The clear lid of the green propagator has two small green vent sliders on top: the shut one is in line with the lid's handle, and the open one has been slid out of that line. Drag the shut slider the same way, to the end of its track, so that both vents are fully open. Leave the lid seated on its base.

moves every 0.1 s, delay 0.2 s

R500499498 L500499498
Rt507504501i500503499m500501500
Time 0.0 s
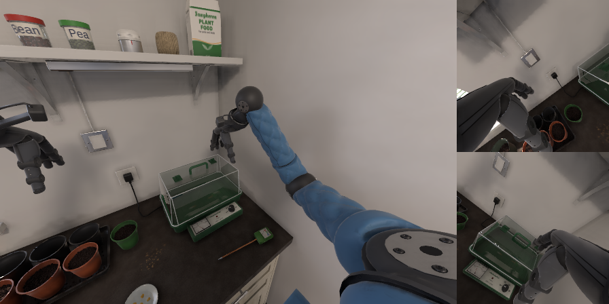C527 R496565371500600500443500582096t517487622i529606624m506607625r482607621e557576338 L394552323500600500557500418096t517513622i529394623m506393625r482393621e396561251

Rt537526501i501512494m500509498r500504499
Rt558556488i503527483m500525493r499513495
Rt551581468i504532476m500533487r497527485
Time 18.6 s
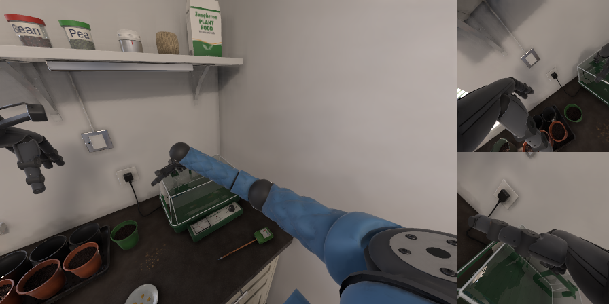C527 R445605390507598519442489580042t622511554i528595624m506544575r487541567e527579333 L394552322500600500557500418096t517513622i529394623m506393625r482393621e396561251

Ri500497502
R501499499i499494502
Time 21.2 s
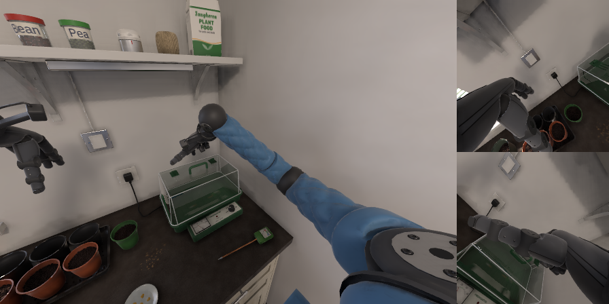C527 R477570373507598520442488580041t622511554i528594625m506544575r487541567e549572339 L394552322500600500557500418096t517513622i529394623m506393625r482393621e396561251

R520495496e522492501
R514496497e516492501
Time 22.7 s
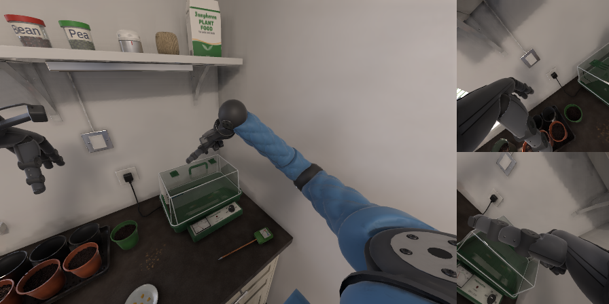C527 R488568371507598519442488580041t622511555i528594625m506544575r487541567e562569340 L394553323500600500557500418096t517513622i529394623m506393625r482393621e396561251

Rt418483550i501509499m500558542r497550552
Rt421494529i501506499m500558526r495566537
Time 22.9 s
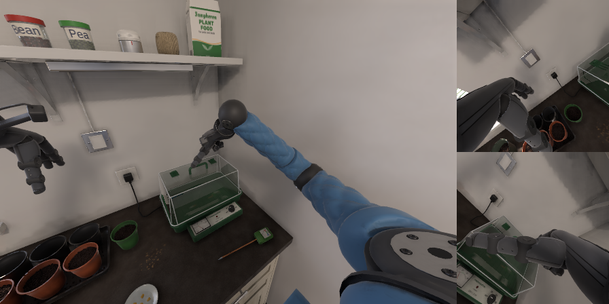C527 R488568371507598519442488580057t606498582i528598625m506544590r487538576e562569340 L394553323500600500557500418096t517513622i529394623m506393625r482393621e396561251

Rm500532507r495553513
Rm500514499
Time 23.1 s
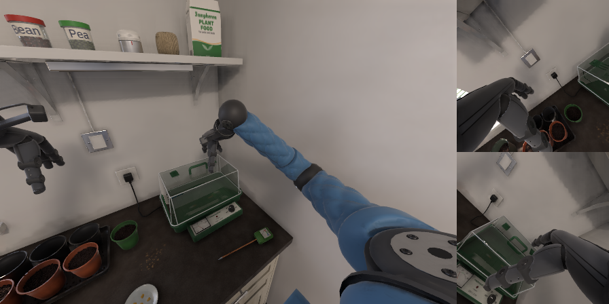C527 R488568371507598519442488580091t553486617i529605624m506582624r486567618e562570340 L394553323500600500557500418096t517513622i529394623m506393625r482393621e396561251

Rr499508498
hold
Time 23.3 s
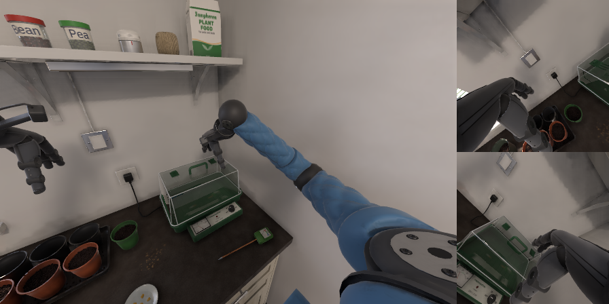C527 R488568371507598519442488580096t520487622i529605624m506601625r482602622e562570340 L394553323500600500557500418096t517513622i529394623m506393625r482393621e396561251

hold
Rm500501500
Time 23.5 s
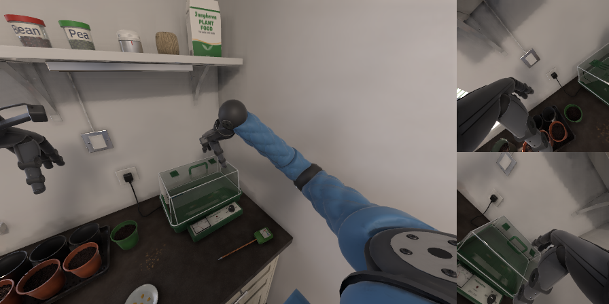C527 R488568371507598519442488580096t517488622i529605624m506606625r482606621e562569340 L394553323500600500557500418096t517513622i529394623m506393625r482393621e396561251

hold
hold
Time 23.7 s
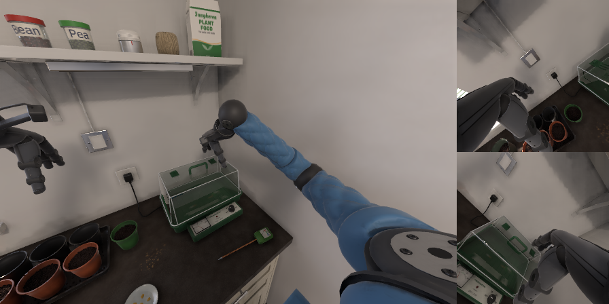C527 R488568371507598519442488580096t517487622i529605624m506606624r482607621e562569340 L394553323500600500557500418096t517513622i529394623m506393625r482393621e396561251

hold
hold
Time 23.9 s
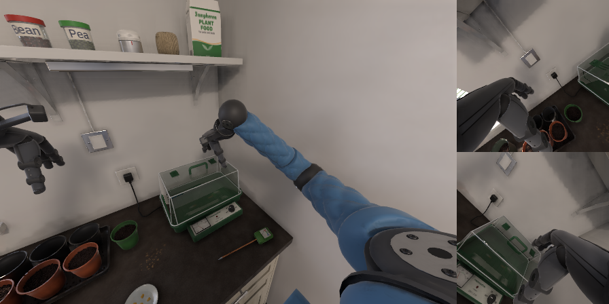C527 R488568371507598519442488580096t517488622i529605624m506607625r482607621e562569340 L394553323500600500557500418096t517513622i529394623m506393625r482393621e396561251

hold
hold
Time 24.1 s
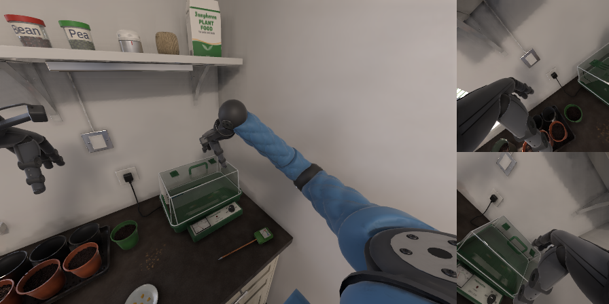C527 R488568371507598519442488580096t517488622i529605624m506607625r482607621e562569340 L394553323500600500557500418096t517513622i529394623m506393625r482393621e396561251

done
